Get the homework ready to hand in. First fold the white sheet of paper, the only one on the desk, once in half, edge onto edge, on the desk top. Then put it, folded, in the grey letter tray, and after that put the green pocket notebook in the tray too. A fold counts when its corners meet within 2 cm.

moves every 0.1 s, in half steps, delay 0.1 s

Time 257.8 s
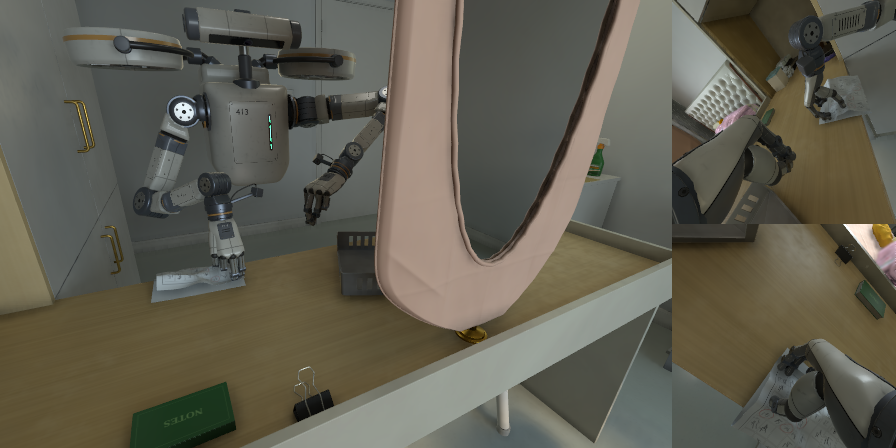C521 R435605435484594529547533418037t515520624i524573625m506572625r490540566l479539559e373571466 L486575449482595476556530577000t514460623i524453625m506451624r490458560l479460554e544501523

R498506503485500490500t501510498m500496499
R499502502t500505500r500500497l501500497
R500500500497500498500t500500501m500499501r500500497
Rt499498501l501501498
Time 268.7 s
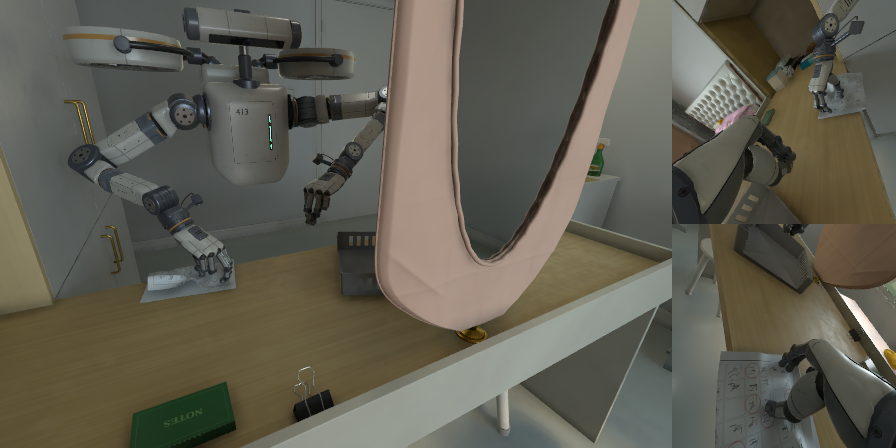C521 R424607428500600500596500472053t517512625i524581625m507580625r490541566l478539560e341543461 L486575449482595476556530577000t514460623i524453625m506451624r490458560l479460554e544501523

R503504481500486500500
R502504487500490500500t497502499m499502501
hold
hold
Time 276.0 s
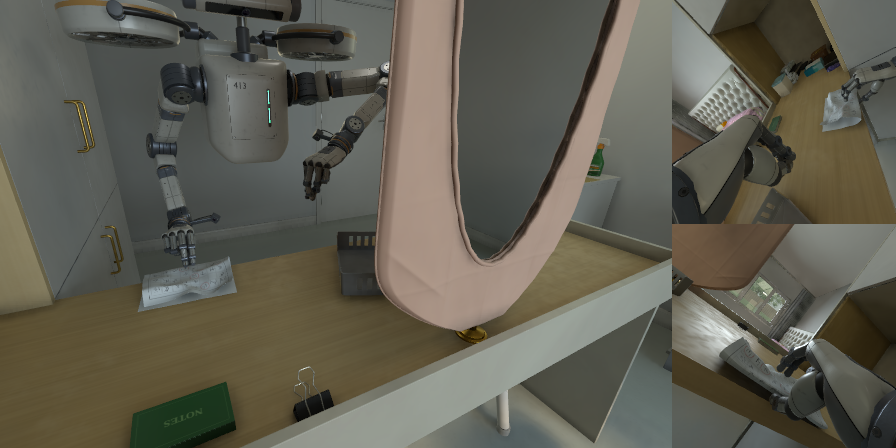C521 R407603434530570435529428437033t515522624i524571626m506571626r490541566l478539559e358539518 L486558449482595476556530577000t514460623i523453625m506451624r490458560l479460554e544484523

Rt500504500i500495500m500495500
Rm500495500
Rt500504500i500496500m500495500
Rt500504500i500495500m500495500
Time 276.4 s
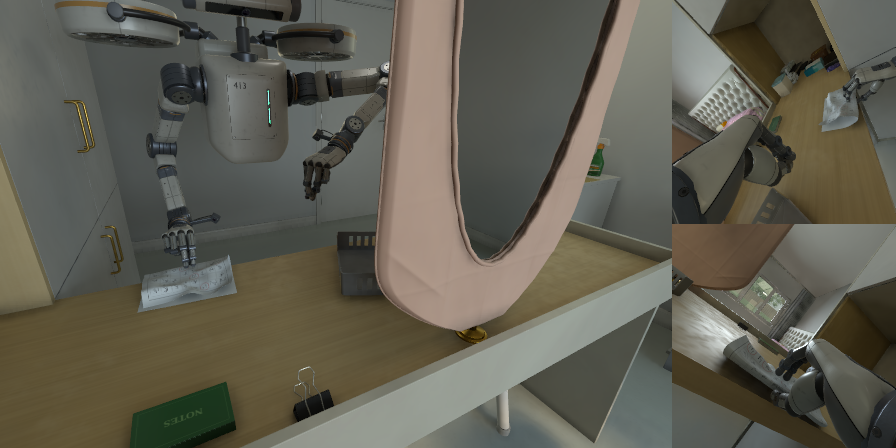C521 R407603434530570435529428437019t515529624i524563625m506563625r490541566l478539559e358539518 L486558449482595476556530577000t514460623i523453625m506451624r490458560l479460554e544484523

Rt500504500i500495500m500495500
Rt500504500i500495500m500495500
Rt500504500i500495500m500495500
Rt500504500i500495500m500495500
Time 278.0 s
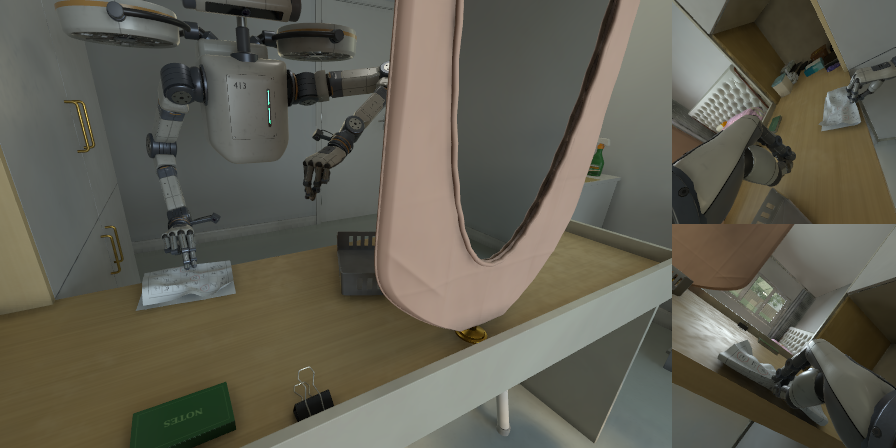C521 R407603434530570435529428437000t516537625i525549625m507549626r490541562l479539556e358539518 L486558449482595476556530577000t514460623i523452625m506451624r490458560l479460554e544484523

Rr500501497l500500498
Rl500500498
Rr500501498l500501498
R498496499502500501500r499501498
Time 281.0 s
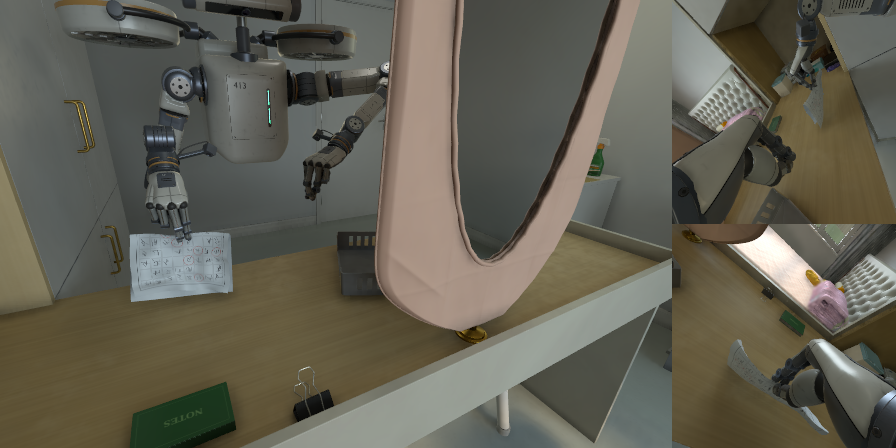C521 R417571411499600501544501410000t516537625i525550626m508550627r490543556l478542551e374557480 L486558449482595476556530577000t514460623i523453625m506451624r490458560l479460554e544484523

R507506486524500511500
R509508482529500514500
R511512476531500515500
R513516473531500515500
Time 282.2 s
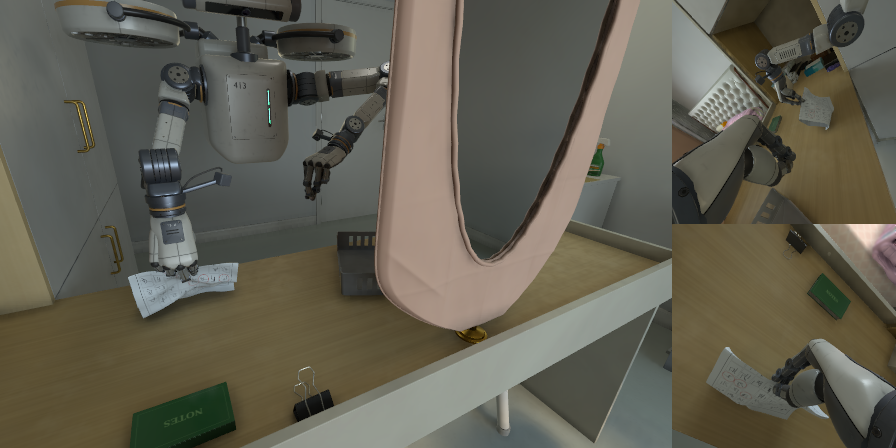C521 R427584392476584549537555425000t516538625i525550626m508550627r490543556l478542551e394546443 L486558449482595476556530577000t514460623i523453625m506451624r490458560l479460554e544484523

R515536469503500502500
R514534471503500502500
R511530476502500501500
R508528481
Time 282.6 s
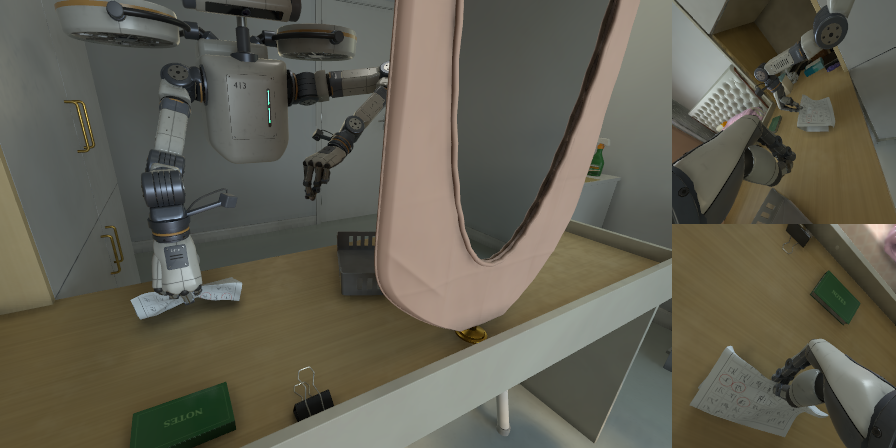C521 R430592386474581552536558427000t516538625i525550626m508550627r490543556l478542551e401541437 L486558449482595476556530577000t514460623i523453625m506451624r490458560l479460554e544484523

R508528484500500500500
R507526486502500501500 Li501497500
R504514491
R502504497
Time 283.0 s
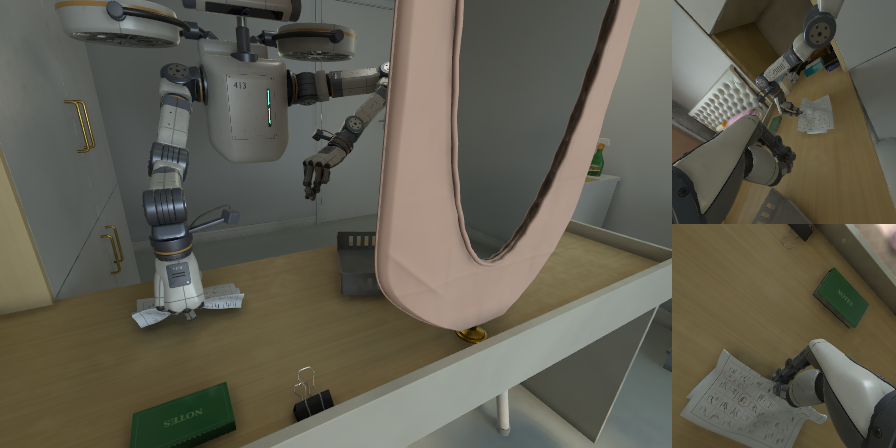C521 R431597383474580553535559428000t516538625i525550626m508550627r490543556l478542551e405536434 L486558449482595476556530577000t514460623i523453625m506451624r490458560l479460554e544484523

hold
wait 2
R501504496498500499500
R504508491t500512496i497495498m498494496r500499502l500499501
R507506490498500499500t500497498i499509500m499509498r500498506l501498506
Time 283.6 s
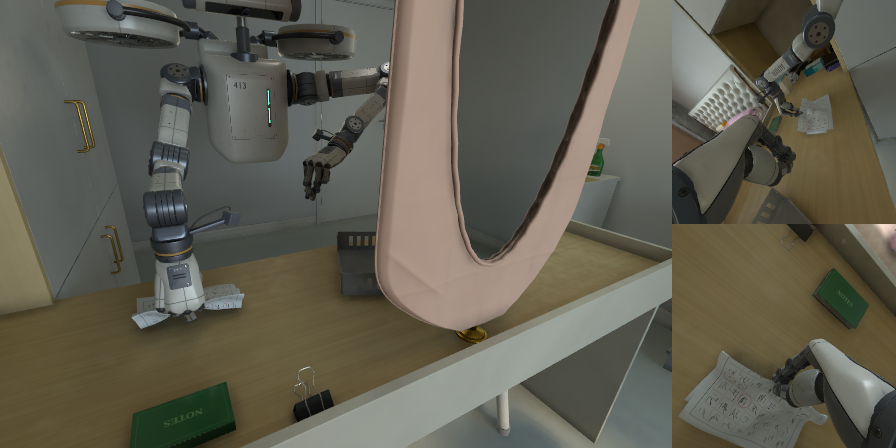C521 R432598383474581553536559428000t516538625i525550626m508550627r490543556l478542551e406536433 L486558449482595476556530577000t514460623i523453625m506451624r490458560l479460554e544484523

R505502489496500499500t499487499i499517500m499518498l501498505
R506500487492500497500t500484500i501519500m499518499l501499507
R509498482491500496500i500514500m499513500r500500502
R509490482487500494500t500495500i499506500m500504500r500500502l500500502
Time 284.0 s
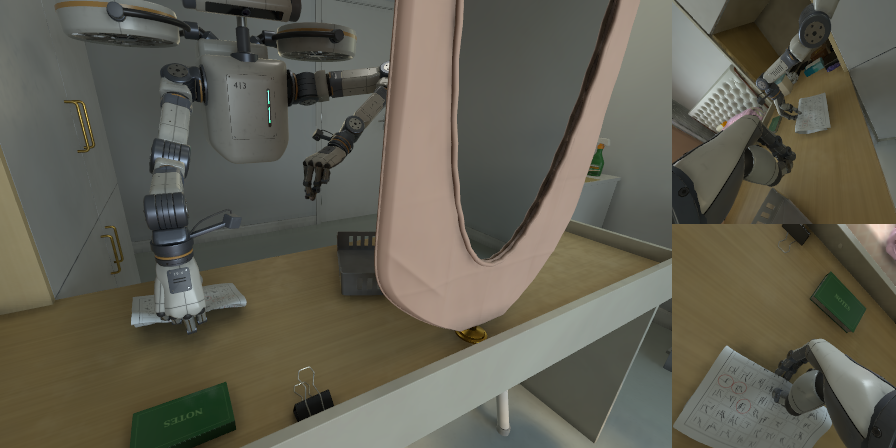C521 R433599380474582551536557426016t515531624i524561626m507563625r490541561l479539556e407534432 L486558449482595476556530577000t514460623i523453625m506451624r490458560l479460554e544484523

R508478484482500491500t500499500i499501500r500500502l500500501
R502464494481502490500r500500502
R497450508479500488500t500495500i500505500m500505500r500500502
R489448524479500488500
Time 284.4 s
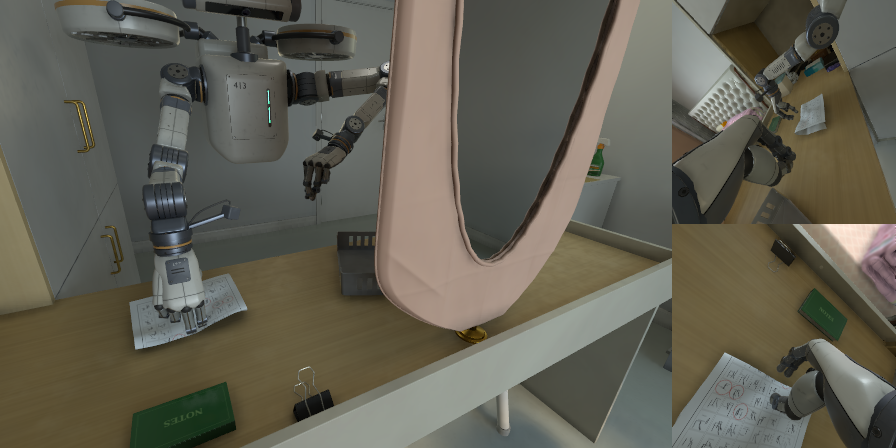C521 R435594376480590539539544419032t515523624i524570626m506570625r490541564l479539559e403539436 L486558449482595476556530577000t514460623i524453625m506451624r490458560l479460554e544484523

R482452538479500488500t500496500
R475456548479500488500
R475464553481500490500
R482480534489500495500
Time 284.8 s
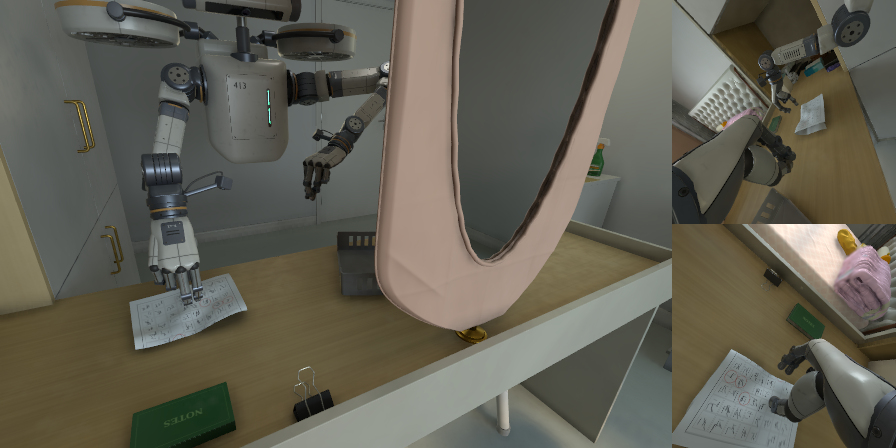C521 R432584383489597523542525413042t515518624i524575626m506575625r490541565l479539560e392549447 L486558449482595476556530577000t514460623i524453625m506451624r490458560l479460554e544484523

R495496511498500499500
R500502500
R500500500
R499500502500500500500t500506500i500494500m500495500
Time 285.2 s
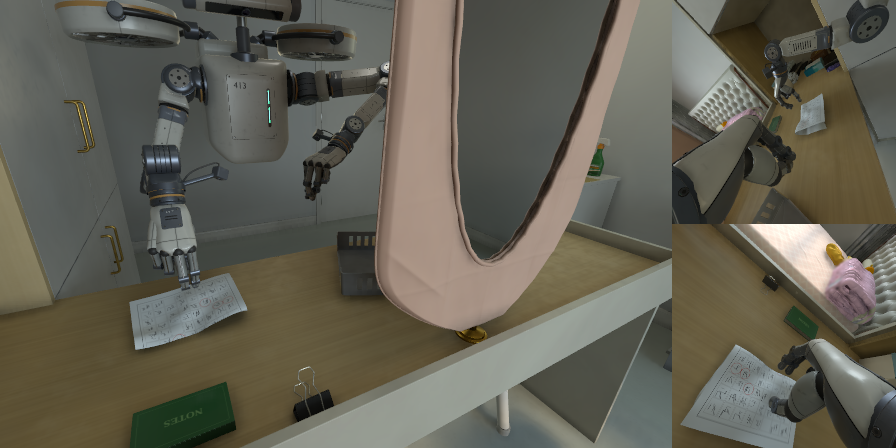C521 R430581387491598518543520412042t515518624i524575626m506575625r490541565l479539560e388552452 L486558449482595476556530577000t514460623i524453625m506451624r490458560l479460554e544484523

R492500509492500497500
R485502516486500493500t500506500i500494500m500495500
R478504526477500487500t500504500i500494500m500495500
R473504533471498486500t500504500i500494500m500495500
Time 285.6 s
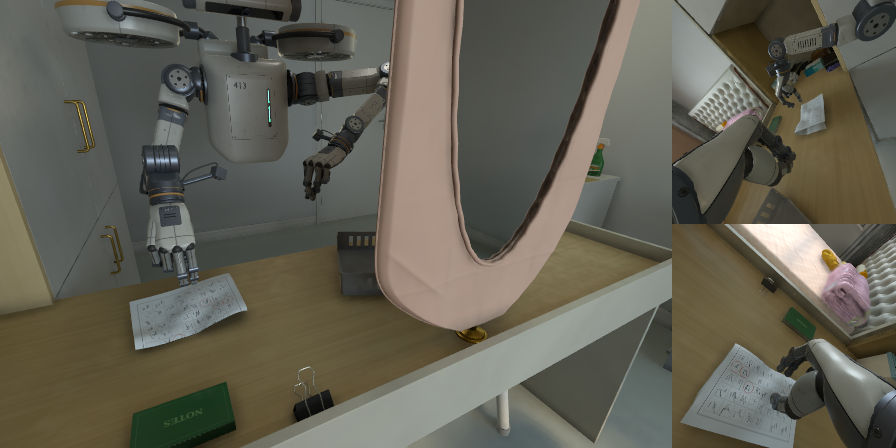C521 R428581388493599514543516411032t515523624i524570626m506571625r490541565l479539560e385553456 L486558449482595476556530577000t514460623i524453625m506451624r490458560l479460554e544484523

R470504535469498485500t500504500i500494500m500495500
R471504533469500485500t500504500i500493500m500495500
R470506535469500485500t500504500i500494500m500495500
R471508536471500486500t500504500i500493500m500495500
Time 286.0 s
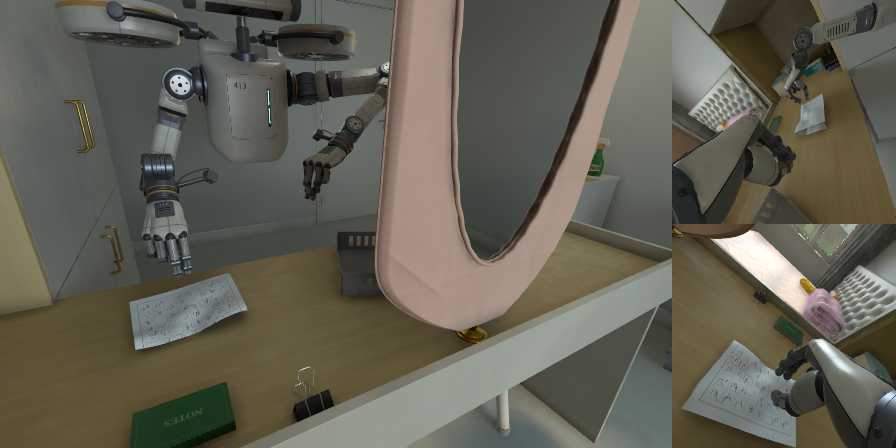C521 R422582395505599489544488411019t515529624i524562626m506564625r490541565l479539560e373556476 L486558449482595476556530577000t514460623i524453625m506451624r490458560l479460554e544484523

R471512536471500486500t500504500i500493500m500495500
R468518537469498485500t500505500i500493499m500495500
R467524538469498482500t500505500i500495499m500495500
R466530540468500483500t500505500m500495500
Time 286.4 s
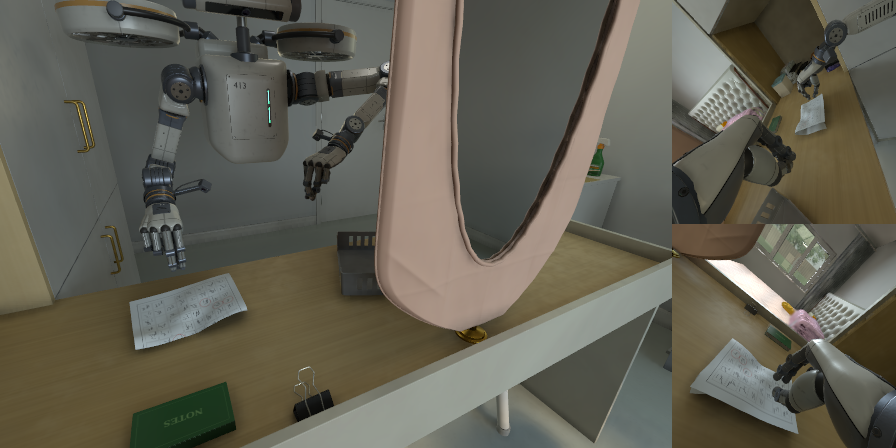C521 R416584402516593467542463417007t515534624i524553626m506558626r490541565l479539560e365552497 L486558449482595476556530577000t514460623i524453625m506451624r490458560l479460554e544484523

R465538542469502485500t500505500m500494500
R467546543469502485500t500505500i500499500
R464552543468500483500t500505500
R467550543471500486500t500505498i499497499m500498498
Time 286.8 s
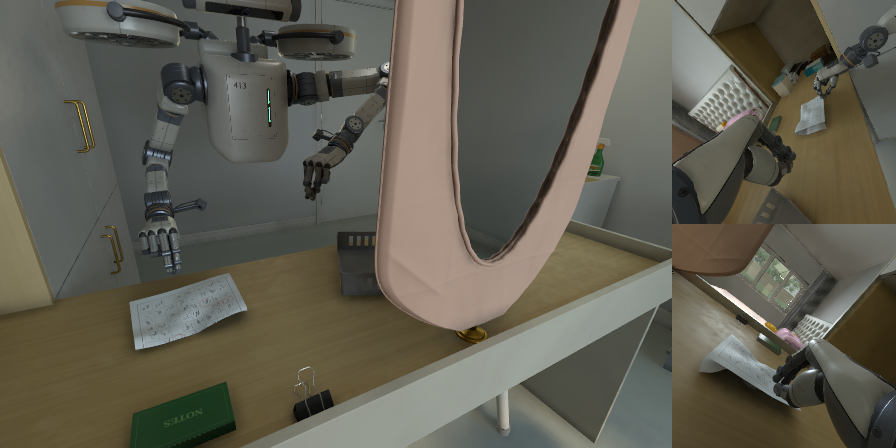C521 R409592411526580446536440429000t515540625i524551625m506551626r490541565l479539560e358544508 L486558449482595476556530577000t514460623i524453625m506451624r490458560l479460554e544484523

R480530527482500491500t500509497i499495499m500495498r500500498l500500498 Li500498500
Rt500507497m500496498r500500497l501500497
Rt500504499i499498499m500498499r500500497
Rt500503499m499499499r500500497l501500497 Li501498500
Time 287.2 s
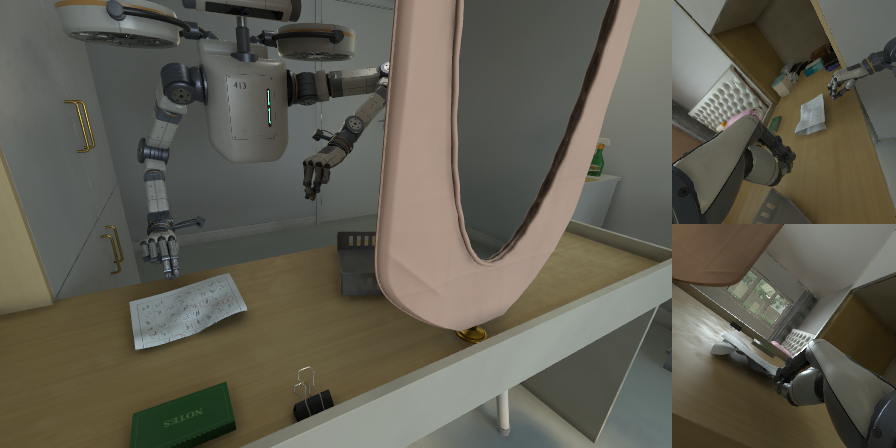C521 R404599417532570436532428438000t515542624i524550626m507550625r490541564l479539559e355543508 L486558449482595476556530577000t514460623i523453625m506451624r490458560l479460554e544484523

Rt500504499r500501498l500501498
Lt499497499
R495500497500498500500m500498499 L489504498499498502500t499500500i501495501m500498500r500501501l500500501
R489498491502492501500 L475512491495494504500t499510501i503486502m501488501r500501503l500500502
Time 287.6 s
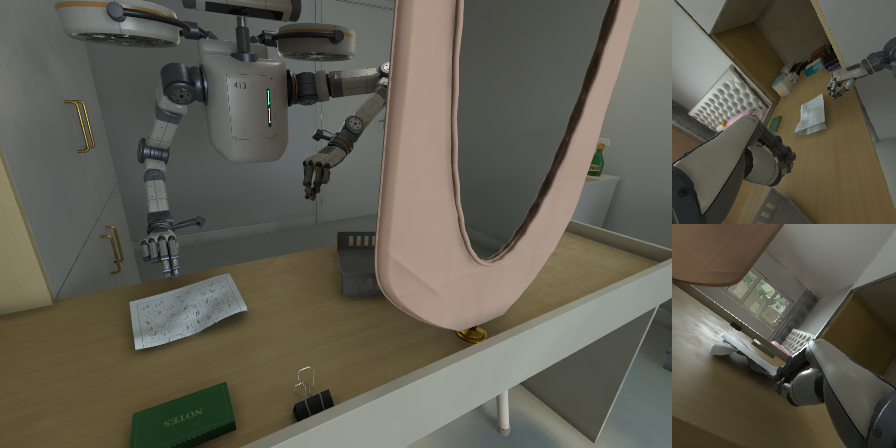C521 R404599416532570436532428438000t515541624i523550625m506550625r490541561l479540555e355543508 L486558449482595476556530577000t514460623i523453625m506451624r490458560l479460554e544484523

R484498487503490502500e482492483 L467520488491490506500t499521501i502475502m501477501r500502504l500500503e503578507
R483498486505488503500e464480464 L464524486489486505500t500523501i501477501m500478501l500500502e499582502
R482496483505488503500 L461524483488486507500t501515500i500483499m500485500r500500502l500500502
R481498482505486503500 L456522483488486507500t501506500i499492499m500493500r500500502
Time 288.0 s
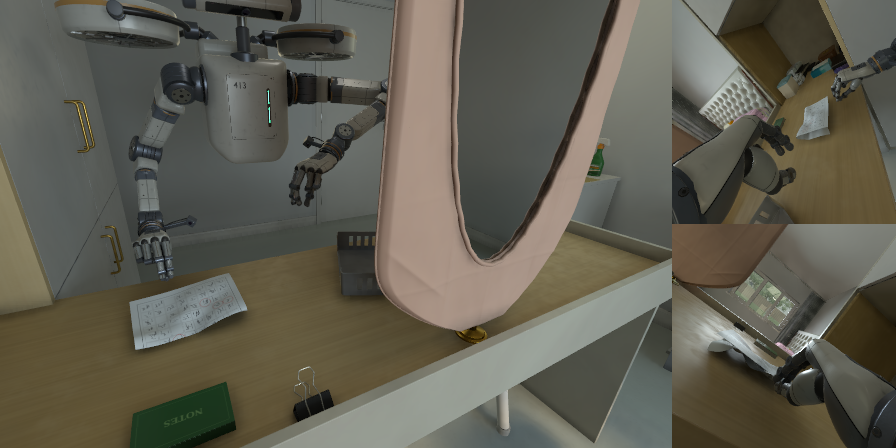C521 R401598414536572440537430439000t515541624i523550625m506550625r490541561l479540555e350540502 L479562447481593470550536579032t513478624i526431627m507431625r490460564l478460557e545498523

R481498482505486503500 L452526482486484507500
R474496478507482504500 L439532476483482508500r500500501l500501501
R469494475508478506500 L429540472480478508500
R467494471508476506500 L422544470477476509500t501499500i499500499e431618478
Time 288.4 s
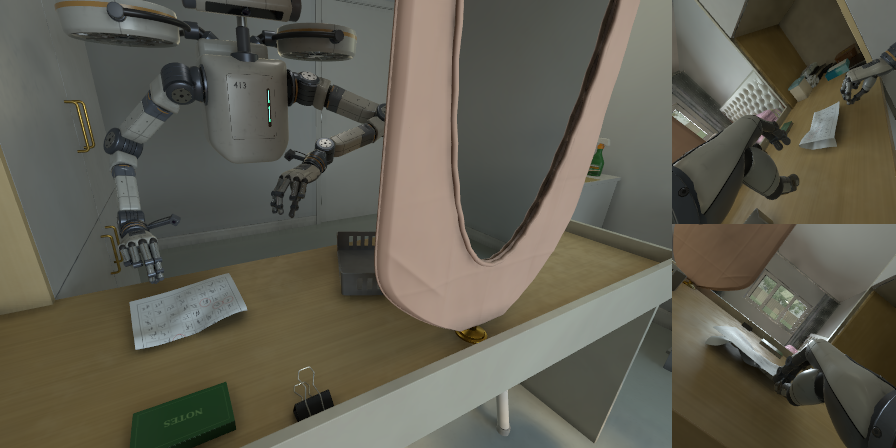C521 R398598411539574446545433440000t515541624i523550625m506550625r490541561l479540555e341534491 L470567442480589460540545580045t514484624i525424626m506424625r490460566l478460558e540518520

R468494472507476507500 L416546471477476509500e412616480
R477496480506484506500 L411548468476474508500e395610485
R491498492 L411548468474474507500e381596488
L414552467473476504500e377576486
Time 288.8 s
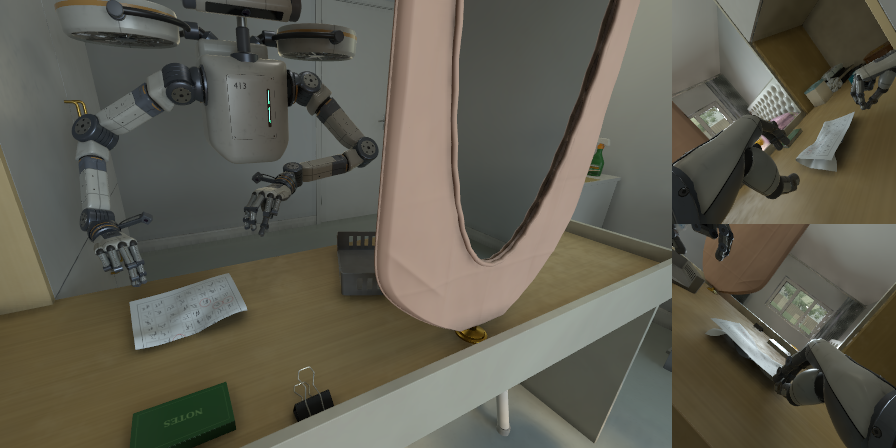C521 R391597405544580458558439446000t515541624i523550625m506550625r490541561l479540555e336525476 L451577433484579440519562576045t515483624i524424625m506424625r490460566l478461559e521543516

L420556469477478502500e377556479
L439558469484484502500
L465558470491492499500
L487560470
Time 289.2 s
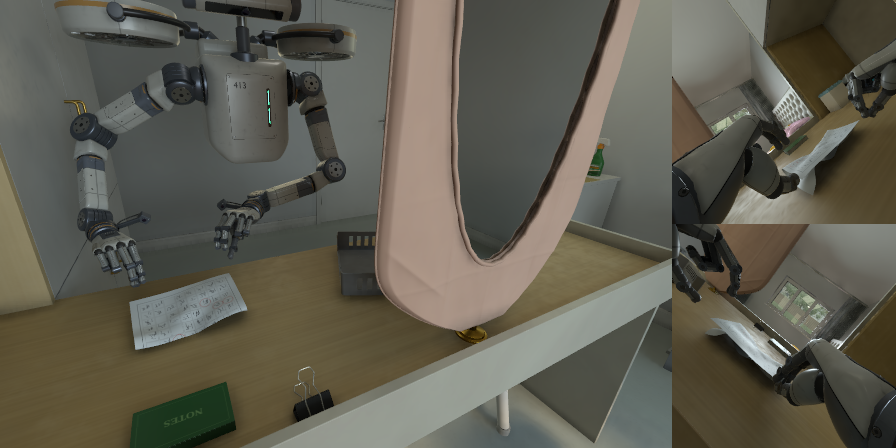C521 R391597405544580459559440446000t515541624i523550625m506550625r490541561l479540555e336524476 L436587426493568427506573568045t515483624i524423625m506424625r490460566l478461559e496556512

L494558472
L498538482
hold
hold
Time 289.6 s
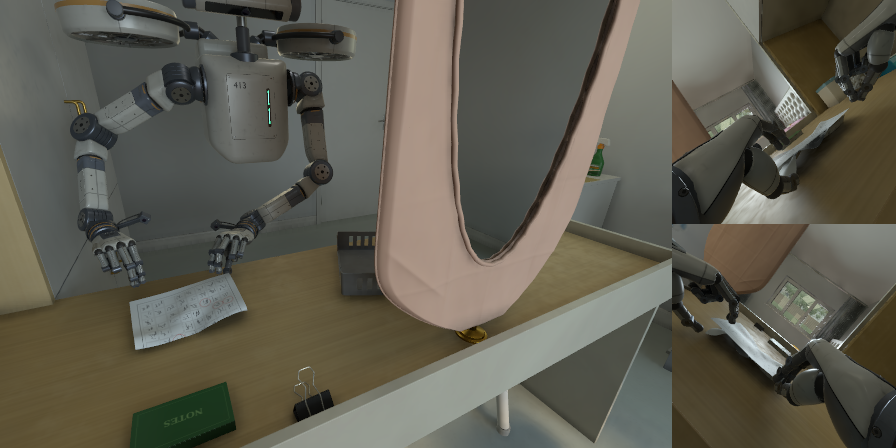C521 R391597405544580459558440446000t515541624i523550625m506550625r490541561l479540555e336525476 L433600420495566425505575566045t515483624i524423625m506424625r490460566l478461559e487557507

hold
L498502492
L494504484
L489504476
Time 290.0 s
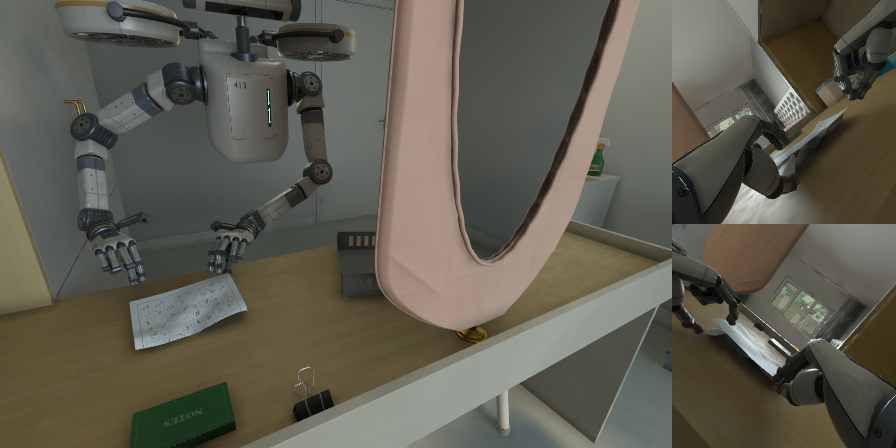C521 R391597405544580459558440446000t515541624i523550625m506550625r490541561l479540555e336525476 L433600419495566425505575566045t515483624i524423625m506424625r490460566l478461559e487556506

L490506472
L493504471
R501500498 L498502474
R509496497500492500500 L498500474
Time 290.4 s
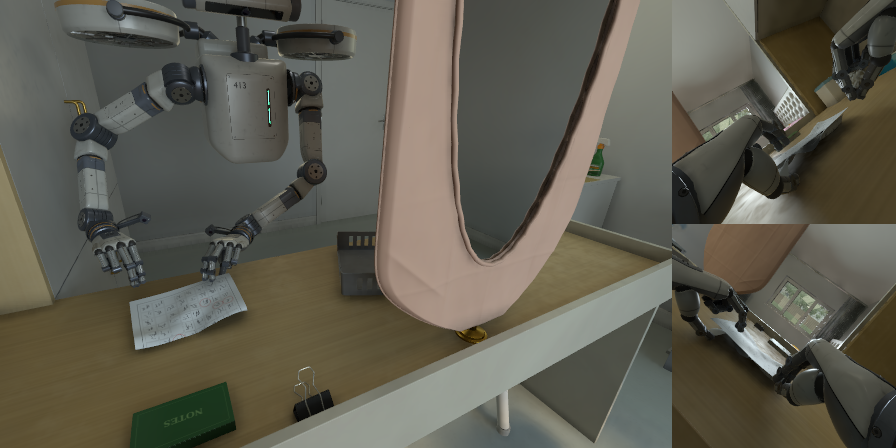C521 R391597405544580459558440446000t515541624i523550625m506550625r490541561l479540555e336525476 L431601413495566425505575566045t515483624i524423625m506424625r490460566l478461559e482555502

R520492492500482500500 L498500474
R530488487500474500500 L498500474
R539486485500468500500 L501500477t500497500i500503500m500503500e492490476
R540486486500464500500 L501502488498504499500t501496499i500501500m500502499l501500500
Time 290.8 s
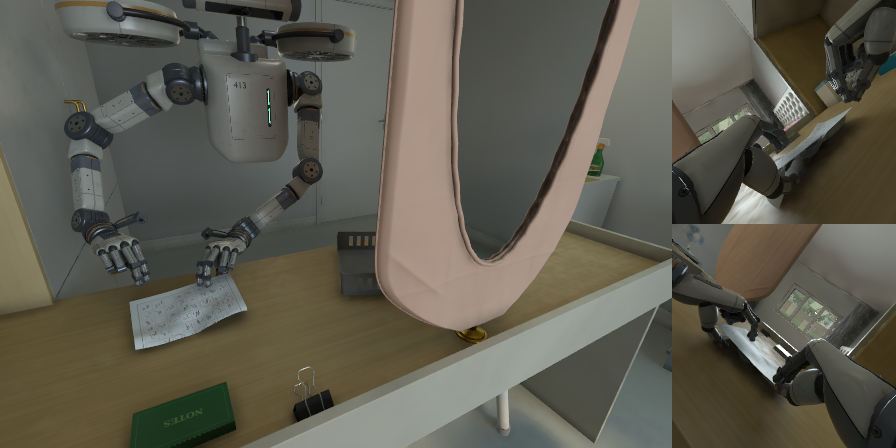C521 R395595403549580464564440453000t515541624i523550625m506550625r490541561l479540555e336523470 L430601408495566425505575566045t515483624i524423625m506424625r490460566l478461559e479554498

R540488486500464500500 L502504501499506494500t500496500i500503500m500505500
R543492490501464498500 L504504508500506493500t500496500i500504500
R548498493501464498500 L504504508500506493500m500504500
R550504497500466500500 L504504505498506492500t500497500i500504500m500504500
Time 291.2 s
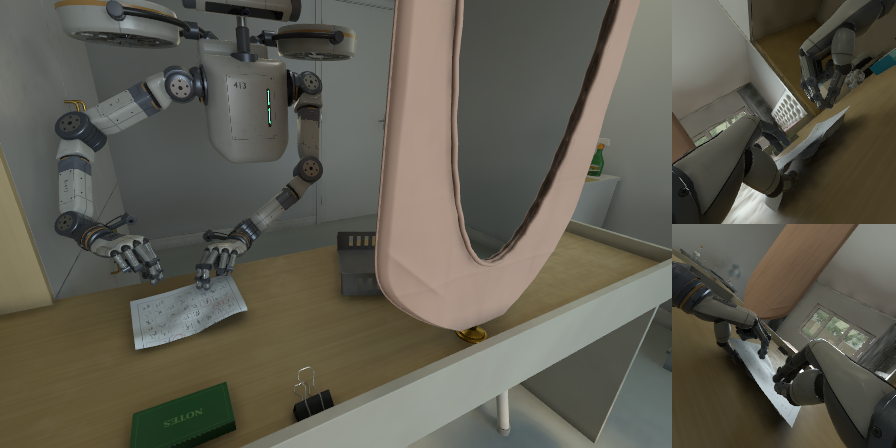C521 R403593401556580476574440470000t515541624i523550625m506550625r490541561l479540555e341524458 L431602406494566425509575565037t515479624i524426625m506428625r490460566l479461559e481553496

R550504500500464500500 L504504505498506492500t500497500i500504500m500505500
R550504500500464500500 L506504506499508494500t500497500m500504500
R547504498500468500500 L504504508499508494500t500497500i500504500m500505500
R530504498500480500500 L503502507498506492500t500496500m500504500
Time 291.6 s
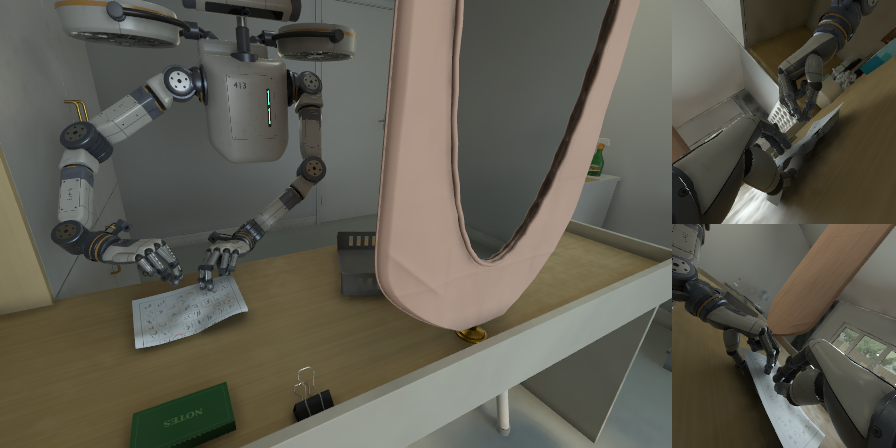C521 R414594401560580493579439490000t515541624i523550625m506550625r490541561l479540555e350529450 L432602408495566425516575564028t515476624i524431625m506433625r490460566l479461559e483553496

L504502505498506492500i500504500m500505500
L506504506499506494500t500496500i500504500m500504500
R500498500 L506504506499506494500t500496500
Lt500496500i500504500
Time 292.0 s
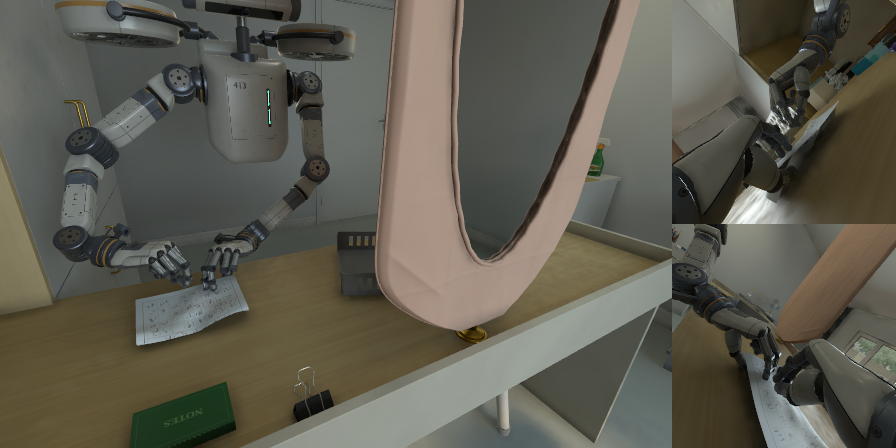C521 R420594401560580500580440500000t515541624i523550625m506550625r490541561l479540555e354531446 L433603409494565424524575562020t515472624i524436625m506439625r490460566l479461559e486553496

Lt500496500
L500500500t500497499i500501500m500503499
Lt500493498i499503499m500506498r500499498l500500498
Lt501490497i499504499m499507498r500500497
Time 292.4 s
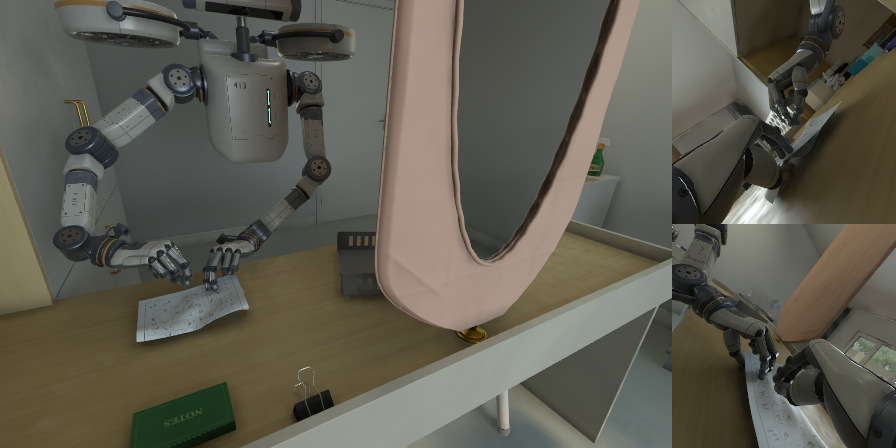C521 R420594401561580500580439500000t515541624i523550625m506550625r490541561l479540555e354531447 L433604410494565424527574561011t515466624i524440625m506441625r490460566l479461559e487553497

Ll500500497
Li500503499r500500497
Lr500500497l501499498
Lt500499500i500502500r500500497l501499498
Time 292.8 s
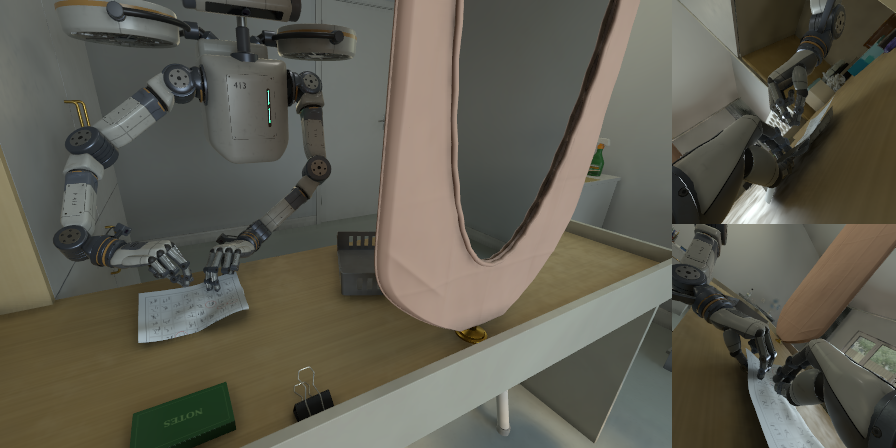C521 R420594401561580500580439500000t515541624i523550625m506550625r490541561l479540555e354531447 L433603410494565424527574561001t516460622i523442625m506446624r491460563l479460556e487553497

Lt500501500i500501500m501500500r500500497l500499498
R502502501 Lt500502501i500500501m501500501r499499498l500500498
R503508502 Lt499502501
R507518504 Lt499502501i500499500m500499501r499499501l500500501
